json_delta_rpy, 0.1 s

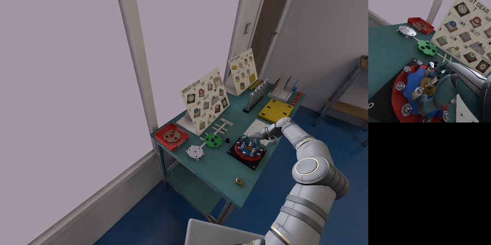R 566 -67 841, -25 6 -97, 55 83 -9, 30, tips 13 10 91, 13 69 92, 5 37 55. Base. Camera 21 175 1481, 72 15 -68, 20 -98 0

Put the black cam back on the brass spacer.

{"arm": {"grip": 0.40, "middle": {"middle_x": 0.0, "middle_y": -0.7, "middle_z": 2.6}}}
